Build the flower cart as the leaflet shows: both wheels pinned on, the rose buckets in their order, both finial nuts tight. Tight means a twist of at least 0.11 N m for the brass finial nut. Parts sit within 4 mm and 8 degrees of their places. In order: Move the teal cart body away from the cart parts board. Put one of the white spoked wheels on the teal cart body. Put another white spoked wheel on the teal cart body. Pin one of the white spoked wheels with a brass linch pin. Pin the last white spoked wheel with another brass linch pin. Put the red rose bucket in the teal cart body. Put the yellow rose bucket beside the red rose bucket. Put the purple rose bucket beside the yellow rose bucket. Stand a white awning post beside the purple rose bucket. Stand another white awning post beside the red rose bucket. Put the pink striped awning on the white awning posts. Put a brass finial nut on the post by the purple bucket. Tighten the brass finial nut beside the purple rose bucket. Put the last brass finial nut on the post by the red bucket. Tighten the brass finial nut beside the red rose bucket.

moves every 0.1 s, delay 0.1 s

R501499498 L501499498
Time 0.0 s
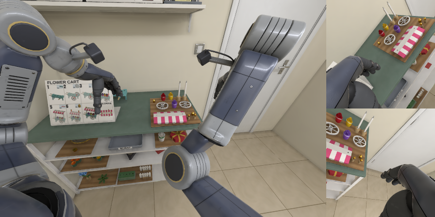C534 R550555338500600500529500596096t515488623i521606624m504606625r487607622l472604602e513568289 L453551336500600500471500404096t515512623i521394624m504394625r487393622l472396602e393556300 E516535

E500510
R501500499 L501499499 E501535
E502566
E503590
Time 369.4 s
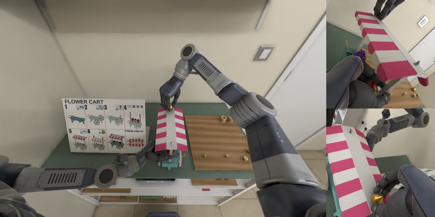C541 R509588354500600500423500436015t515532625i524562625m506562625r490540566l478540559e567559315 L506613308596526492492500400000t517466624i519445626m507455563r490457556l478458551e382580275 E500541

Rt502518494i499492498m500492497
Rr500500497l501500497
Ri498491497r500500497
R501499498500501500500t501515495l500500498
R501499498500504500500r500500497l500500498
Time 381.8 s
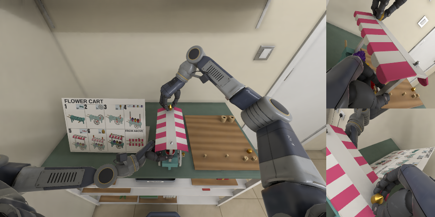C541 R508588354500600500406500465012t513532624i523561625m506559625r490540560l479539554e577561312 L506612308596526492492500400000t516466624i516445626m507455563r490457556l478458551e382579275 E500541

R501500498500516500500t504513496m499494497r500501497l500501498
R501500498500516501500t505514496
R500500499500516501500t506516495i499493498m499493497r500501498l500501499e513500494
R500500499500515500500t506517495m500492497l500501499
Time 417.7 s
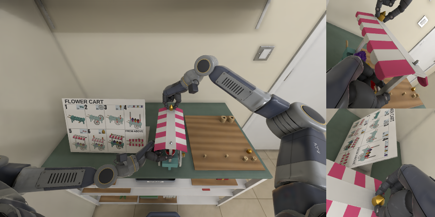C541 R509589354500600500405500530005t508531624i517559625m506545563r490543556l478542551e593561304 L506613308596526492491500400000t517465624i518445626m507455563r490457556l478458551e382580275 E500541

Rt500499500i500501500
Rt501498500i500503500
Rt502497500i500504500
Rt502496500i500504500
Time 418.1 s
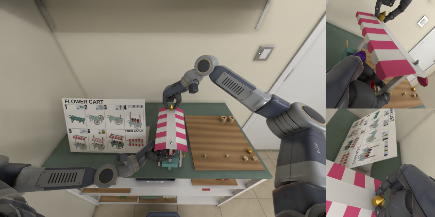C541 R509588354500600500405500530009t507529624i517561625m506545563r490543556l478542551e593561304 L506613308596526492491500400000t517465624i518445626m507455563r490457556l478458551e382580275 E500541

Rt505491500i499510500m500499505r500500503l500498504
Rt505493500i498509500m500500506r500499504l500499503
Rt505496500m500500506r500498507l501498506
Rm500500506r500499504l501499504
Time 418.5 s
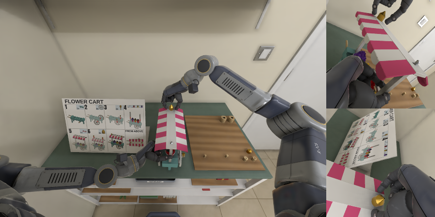C541 R509588354500600500405500531020t511522624i517570625m506544567r490542558l478540554e593561304 L506613308596526492491500400000t517465624i518445626m507455563r490457556l478458551e382580275 E500541

Rt502500500m500499505r500500504l500500503
Rm500499504r500500502l500500502
R500499500499501501500r500500502
R501499501496503502500r500500502
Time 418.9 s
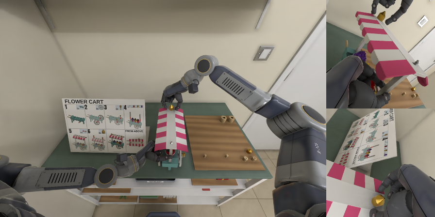C541 R509588354500600500405500531021t514521624i516572625m506543574r490541564l478539558e593561304 L506613308596526492491500400000t517465624i518445626m507455563r490457556l478458551e382580275 E500541

R501499501493505503500r500500502l500500501
R501499502491507504500r500499501
R502499502489509505500
R502499502487510506500
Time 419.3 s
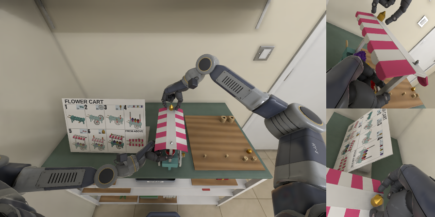C541 R509588355494599488408499539021t514521624i516572625m506543574r490540566l478539559e592562305 L506613308596526492491500400000t517465624i518445626m507455563r490457556l478458551e382580275 E500541

R503499502487510506500e500503500
R502499501488510506500
R502500501489509506500
R502501501490508507500
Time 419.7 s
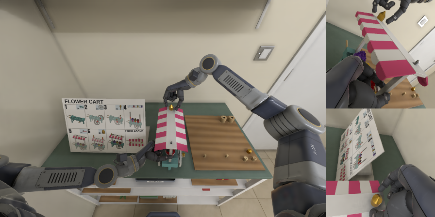C541 R509588355482594471415500553021t514521624i516572625m506543574r490540566l478539559e592564304 L506613308596526492491500400000t517465624i518445626m507455563r490457556l478458551e382579275 E500541

R502500500491508507500
R502500500491508506500
R502500500491507506500
R503501500492507507500
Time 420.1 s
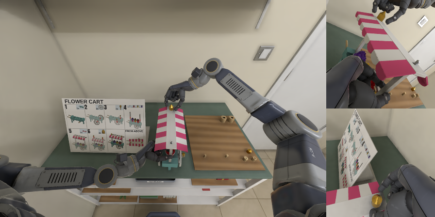C541 R509588355469587461422500563021t514521624i516572625m506543574r490540566l478539559e594568303 L506613308596526492491500400000t517465624i518445626m507455563r490457556l478458551e382579276 E500541

R502502500492508508500
R502501499492508508500
R502501499492508508500e506510493
R501501498493507508500
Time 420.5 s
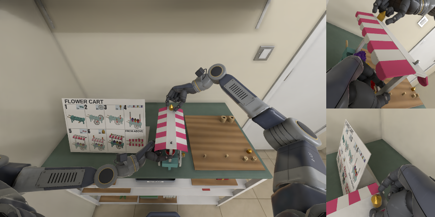C541 R510588355454577455430500572021t514521624i516572625m506543574r490540566l478539559e596573301 L506613308596526492491500400000t517465624i518445626m507455563r490457556l478458551e382579275 E500541

R501501498494506507500
R501501499496505505500
R501501499497504503500t501500501
R501500499498502502500
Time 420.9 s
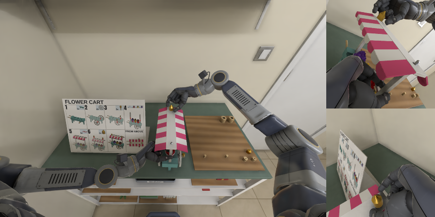C541 R510589355444569454436500577021t514521624i516572625m506543574r490540566l478539559e598578298 L506613308596526492491500400000t517465624i518445626m507455563r490457556l478458551e382580275 E500541

hold
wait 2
R501500498t500506500i500497501
R502500499
Rt499506500i499496500
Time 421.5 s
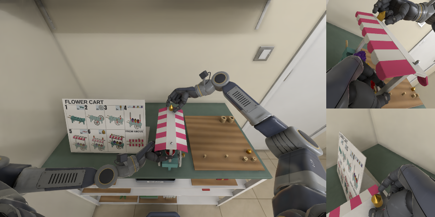C541 R510589355442567454438500578020t516522625i516572625m506543574r490540566l478539559e598579297 L506613308596526492491500400000t517465624i518445626m507455563r490457556l478458551e382580275 E500541

Rt499505500i500493500
Rt499505500i500493500
Rt499505500i500494500
Rt499505500i500493500
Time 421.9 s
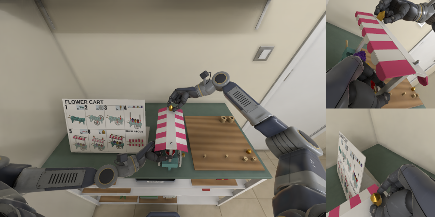C541 R510589355442567454438500578011t516528625i515566626m506543574r490540566l478539559e598580297 L506613308596526492491500400000t517465624i518445626m507455563r490457556l478458551e382580275 E500541

Rt499506499i500498499
Rt500513496i502487496m500500499r500500499l501500499
R500500498t501524491i504476490m500500497r500500497l501500497
Rt501520492i504478491
Rt501514495i503483494m500500497r500500497l501500497
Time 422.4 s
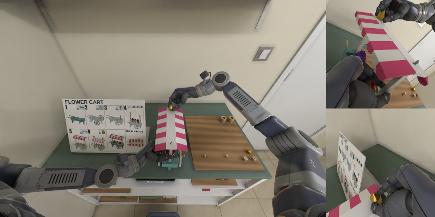C541 R510589355442567454438500578004t516533625i515562626m506543573r490540565l479539558e599579297 L506613308596526492491500400000t517465624i518445626m507455563r490457556l478458551e382580275 E500541

Rm500500497r500500497l501500498
Rm500500497l500500498
Rm500500497r500500497l500500498
hold
Rm500500497r500501497l500501498
hold
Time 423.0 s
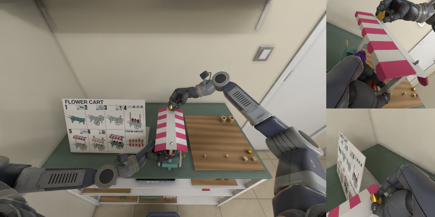C541 R510589355442567454438500578004t516533624i515561625m507544567r490540559l479540553e599580297 L506613308596526492491500400000t517465624i518445626m507455563r490457556l478458551e382580275 E500541

Rt500507498i501492498m500500499r500500499l500500499
Rt501500500i500499500m500500502r500499501l500499501
Rt500498500i500501500m500500502
Rt500497500i500502500r500500501
Rt500497500i500503500
Rt500495500i500505500m500500502r500500502l501500502
Ri500505499r500500503
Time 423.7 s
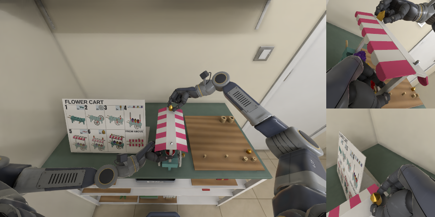C541 R510589355442567454438500578009t516529624i515564626m507544568r490540559l478539554e599580297 L506613308596526492491500400000t517465624i518445626m507455563r490457556l478458551e382580275 E500541

Rt499497500i500503499m500500502r500500504l500500502
Rt499499500i500501500m499500502r500501503l500500502
Rm499500502r500501504
Ri500499500m500500502r500500502l500500502
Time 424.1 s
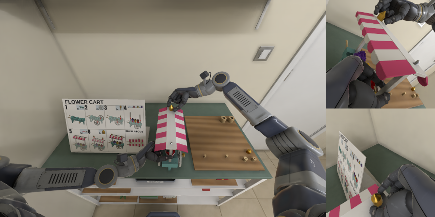C541 R510589355442567454438500578015t516526624i515569625m506544570r490540563l479539556e599580297 L506613308596526492491500400000t517465624i518445626m507455563r490457556l478458551e382580275 E500541

Rm500500502r500500502l500500502
Rt499500500m500500502
R498499498m500500502l500500502
Rm500500502
R499500498t499500500
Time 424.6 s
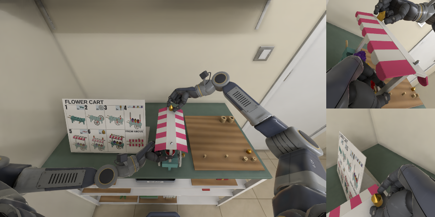C541 R510589355442567454438500578015t515526624i516568625m506543573r490540566l479539559e598580297 L506613308596526492491500400000t517465624i518445626m507455563r490457556l478458551e382580275 E500541

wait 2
Rt500505500i500496500
hold
Ri500496500
Rt499504500i500496500
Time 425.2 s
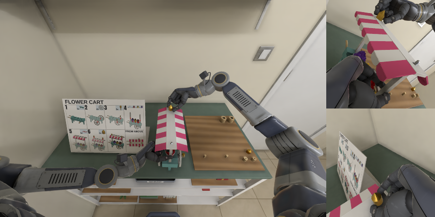C541 R510589355442567454438500578010t516529624i516565625m506543574r490540566l479539560e598580297 L506613308596526492491500400000t517465624i518445626m507455563r490457556l478458551e382580275 E500541

Rt499504500i499500500
Rt499505500
Rt500511496i502488496m500500499r500500499l500500499
Rt501522491i504475491m500500497r500500497l501500497 Lt504483494i502517493
Rt502526488i506471487
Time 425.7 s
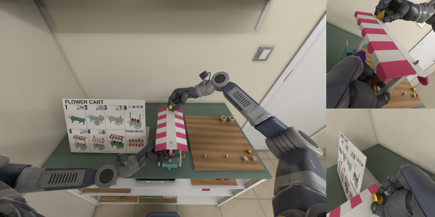C541 R510589355442567454438500578005t516533624i515563625m506543574r490540565l479539559e598580297 L506613308596526492491500400000t517465624i518445626m507455563r490457556l478458551e382580275 E500541

Rt501519493i504479493m500500497r500500497l501501497
Rt500513496i503486496m500500497r500500497l501500497 Lt502483494i499518492
Rm500500497
Rm500500497r500500497l500500498
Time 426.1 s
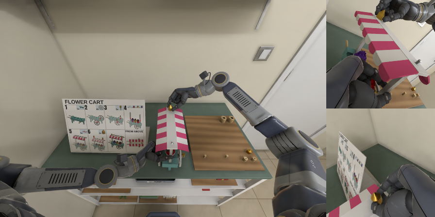C541 R510589355442567454438500578005t516533624i516563625m506544570r491540561l480539555e599580297 L506613308596526492491500400000t519466624i523445626m507455563r490457556l478458551e382580275 E500541

Rt500516494i502481493m500500497r500500497l500500498
Rt501519493i503478492m500500497l500500498 Li496519491
Rt501522491i504475490m500500497r499501498l500501498
Rt501515495i503483494m500500497r499501498
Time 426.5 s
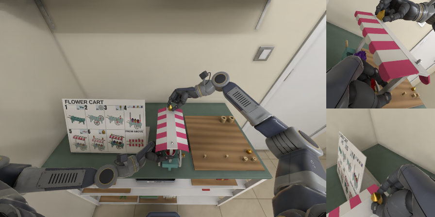C541 R510589355442567454438500578004t516533624i516562625m507544566r491540558l479539553e599580297 L506613308596526492491500400001t519466624i523446626m507455563r490457556l478458551e382580275 E500541

Ri500484494l500501499
Rt499517494i499480492m500501498r500501499l500501499
R500500498500501500500t500519493i502479491
R500500497500505500500t501512496i503485495m500501499r500501499l500501499 Lt502482494i497518492
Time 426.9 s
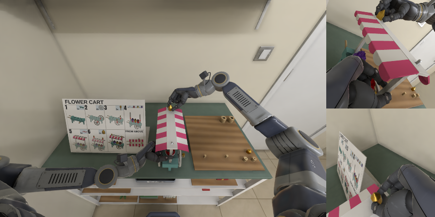C541 R510589355442567454438500578004t516533624i515562625m507544563r490541557l479541551e599580297 L506613308596526492491500400001t519466624i523446626m507455563r490457556l478458551e382580275 E500541

R501500497500508500500t501513496r500502499
R501501497500509500500t502517494i503481493
R501501497500509500500t502521493i503477491
R501501497500509500500t503523491i504474489e510497492
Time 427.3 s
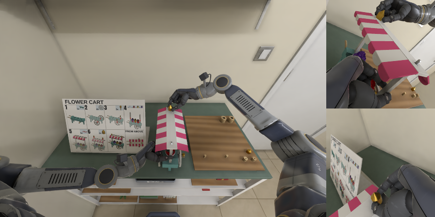C541 R510589355437567461447500585005t516534624i516563625m507545562r490543556l478542551e602580294 L506613308596526492491500400001t519466624i521446626m507455563r490457556l478458551e382580275 E500541

R500501498501508500500t504526489i506471487
R500501498t504529487i506468484
hold
Lt504482494i499517493
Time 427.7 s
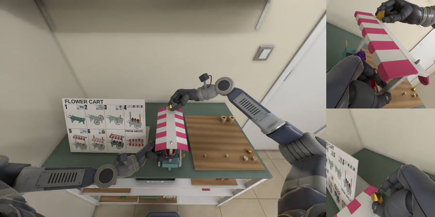C541 R510589355434567467455500589004t515535623i516563625m507545562r490543556l478542551e605579291 L506613308596526492491500400001t519466624i521446626m507455563r490457556l478458551e382580276 E500541

hold
R500501499500502500500 Li497518492
R500500498500506500500 Li495519491
R501500497500509500500
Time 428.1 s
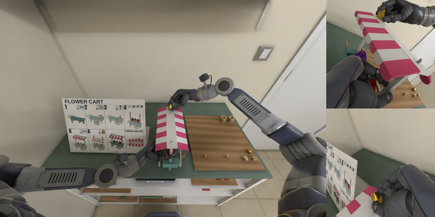C541 R510589355433567468457500590004t516535623i517563625m507545562r490543556l478542551e605579291 L506613308596526492492500400001t522467625i528447626m507455563r490457556l478458551e382580275 E500541

R501501497501510500500
R501501498501509500500 Lt505481493i501515494
R500501499t505527488i505468484 Li502513494
R499501500500502500500
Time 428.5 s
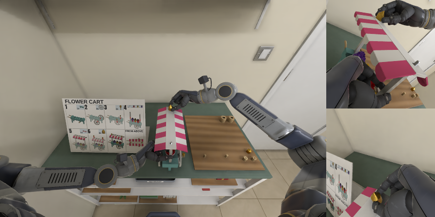C541 R510589354429567477469500595003t515535623i517563625m507545562r490543556l478542551e608578288 L506613308596526492491500400001t518466624i517446626m507455563r490457556l478458551e382580276 E500541

hold
hold
R501501499500505499500 Lt504482494i503515495
R501501498500509499500
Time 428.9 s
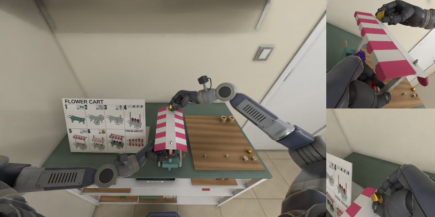C541 R510589354429567477469500595004t515535623i516562625m507545562r490543556l478542551e609577288 L506613308596526492491500400000t519466624i516446625m507455563r490457556l478458551e382580276 E500541

R500501498501511500500e507488494
R500501498501510500500 Lt503482493i502516493
R500501499500506500500t507527488
hold
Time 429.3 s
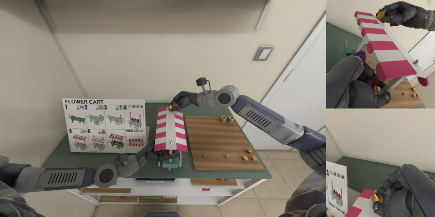C541 R510589354427567488483500599003t514535623i516563625m507545562r490543556l478542551e612573285 L506613308596526492491500400000t519466624i519446626m507455563r490457556l478458551e382580276 E500541

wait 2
Rt505518493i503478491 Lt502483494
Rt501504499i500495499
Rt500499500i500501500
Rt501498500i501502500
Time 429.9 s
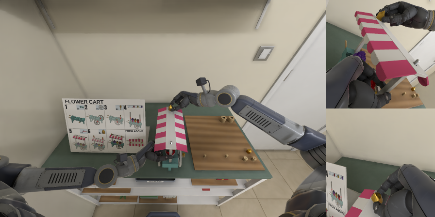C541 R510589354426567488484500599004t513535623i515563625m507545562r490543556l478542551e612573285 L506613308596526492491500400000t519466624i519445626m507455563r490457556l478458551e382580276 E500541

Rt500496500i501503499
Rt499493500i500504499m500500501r500499501l500500501
Rt499487501i499508500m500499505r500498504l500498504
Rt499486502i499505501m500499506l501497504
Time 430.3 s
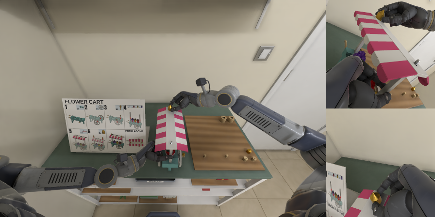C541 R510589354426567488484500599009t515532623i516567625m507545563r490543556l478542551e612573285 L506613308596526492491500400000t519466624i519446626m507455563r490457556l478458551e382580276 E500541

Rt499486502m500500506r500499507l500499504
Rt499490501m500500506r500499505l500500502
Rm500500505r500499504l500500502
Rm500499504r500500502
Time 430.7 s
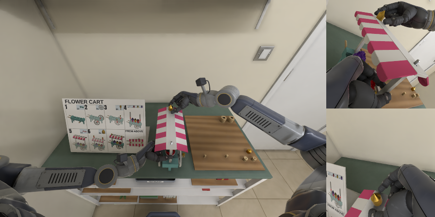C541 R510589354426567488484500599024t516519624i515572626m507544570r490541563l478540556e612573285 L506613308596526492491500400000t519466624i519446626m507455563r490457556l478458551e382580276 E500541

Rt498497500m500500502r500500502l500500502
Rt497499500
Rl500500502
Rt497500500l501499502 Lt501482494i500516493
Rt497501500
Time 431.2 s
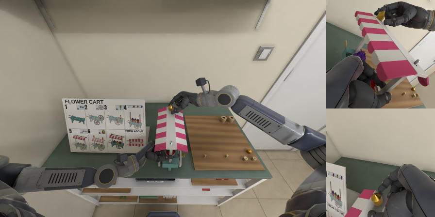C541 R510589354426567488484500599026t516517624i515572626m507544574r490540566l478539558e612573285 L506613308596526492491500400000t519466624i519446626m507455563r490457556l478458551e382580276 E500541

Rt497502500
Rt496503500
R501499499t496504500
R503494501t496504500
R505488502t497504500
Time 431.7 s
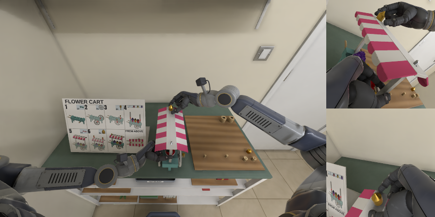C541 R510589354427567488484500599024t515519625i515572626m507544574r490540566l479539560e612573285 L506613308596526492491500400000t517466624i516446625m507455563r490457556l478458551e382580276 E500541

R509483502t500502500
R513481501t502500500
R516483500e505493494
R518489500
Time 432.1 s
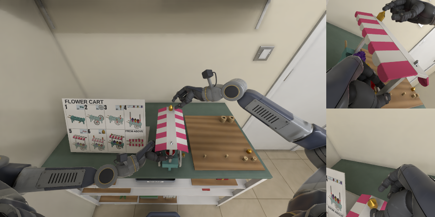C541 R515582355427567488484500599021t514522625i515572626m507544574r490540566l479539560e613571284 L506613308596526492491500400000t517466624i516446625m507455563r490457556l478458551e382580275 E500541

R520495499501499499500t501500500
R523500497501497497500 Lt502482493i503515494
R526501496502494495500
R529502494502492493500
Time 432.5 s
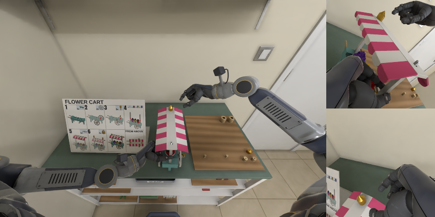C541 R525581355429569487481499598021t515521625i515572626m507544574r490540566l479539560e615571280 L506613308596526492491500400000t517466624i517446626m507455563r490457556l478458551e382580275 E500541

R532504492503490491500e506500490 Lt501483494i502516494
R534505491504488490500
R534504491504487489500
R534505491504487489500
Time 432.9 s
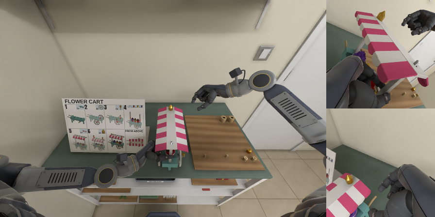C541 R540582351442579481466498594021t515521625i515572626m507544574r490540566l479539560e618572275 L506613308596526492491500400000t517466624i517445626m507455563r490457556l478458551e382580276 E500541

R535506490504486489500e504495493
R535507489505486489500
R534507488505488489500
R533507489505489491500
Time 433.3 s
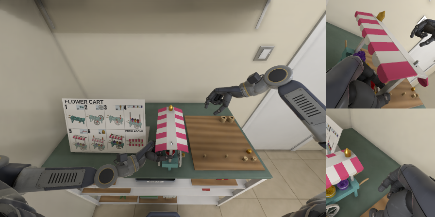C541 R556586347460589477447499585021t515521625i515572626m507544574r490540566l479539560e620571272 L506613308596526492491500400000t517466624i517445626m507455563r490457556l478458551e382580275 E500541

R531508491504490493500e504499491
R530509492504491494500
R529510492505491494500
R528511492504492495500
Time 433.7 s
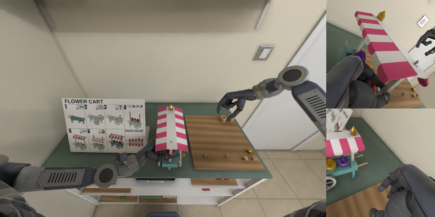C541 R571590343473594478435499576021t515521625i515572626m507544574r490540566l479539560e621571267 L506612308596526492491500400000t517466624i517445626m507455563r490457556l478458551e382579276 E500541

R526513491504493495500 Lt500482494i502516493
R525515490504493495500e503504489
R525517490504492495500
R526519491505492495500
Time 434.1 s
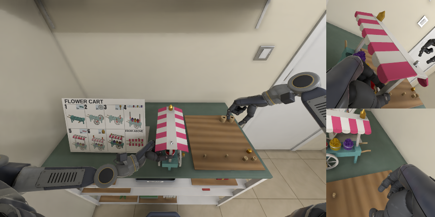C541 R581595340482597481428500569021t515521625i515572626m507544574r490540566l479539560e623574263 L506612308596526492491500400000t516466624i516446626m507455563r490457556l478458551e382579276 E500541

R526520492505493496500
R525521491504493496500
R525524490504493496500e500507489
R525525490504493496500
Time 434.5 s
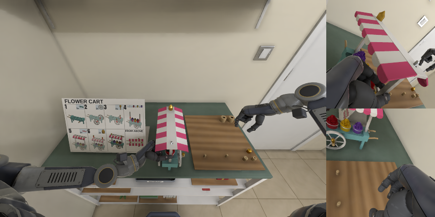C541 R595606336491599487419500559021t515521625i515572626m507544574r490540566l479539560e623578258 L506612308596526492491500400000t516466624i516445626m507455563r490457556l478458551e381579276 E500541

R524526490505493496500
R524527490505493497500
R523528490504493497500
R522527490504494497500
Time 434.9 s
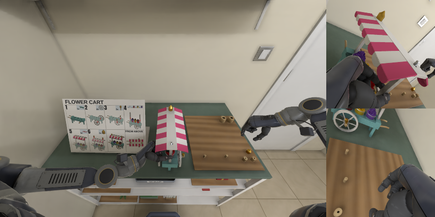C541 R606619332497600494413500550021t515521625i515572626m507544574r490540566l479539560e622584252 L506613308596526492491500400000t516466624i516445626m507455563r490457556l478458551e382580275 E500541

R519525491504495498500e499508492
R516521492504495498500
R513516494503496498500
R510511496502498499500
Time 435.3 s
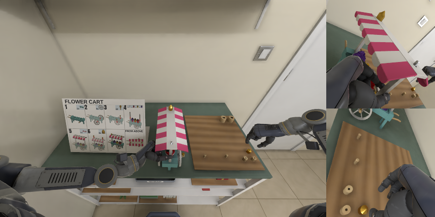C541 R615630329500600499410500543021t515521625i515572626m507544574r490540566l479539560e621588249 L506613308596526492491500400000t516465624i516445626m507455563r490457556l478458551e381580276 E500541

R504506497501499500500
hold
hold
hold
hold
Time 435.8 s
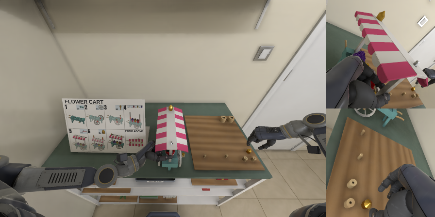C541 R617632328500600500409500541021t515521625i515572626m507544574r490540566l479539560e621589248 L506613308596526492491500400000t516465624i516445626m507455563r490457556l478458551e382580276 E500541

hold
R499498500
Lt499483493
hold
R499499499
hold
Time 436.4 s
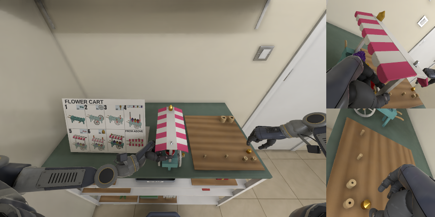C541 R616632328500600500409500542021t515521625i515572626m507544574r490540566l479539560e621589248 L506613308596526492491500400000t516466624i516445626m507455563r490457556l478458551e382580276 E500541

Ri500501500
Rt500495501i501507501m499500507
Rt500484501i500518501m498504524
Rt500473500i503526500m497534546
Rt500472498i504523498m501558543
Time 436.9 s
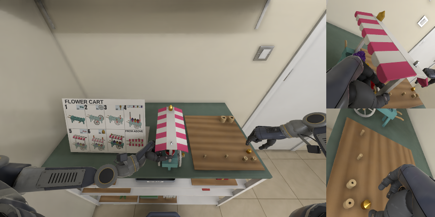C541 R616632328500600500409500542031t515516626i516581627m505543583r490540566l479539560e621589248 L506613308596526492491500400000t516466624i516445626m507455563r490457556l478458551e381580276 E500541

Ri503515497m501556524
Ri502507498m501530504
Ri504503499m501512499
hold
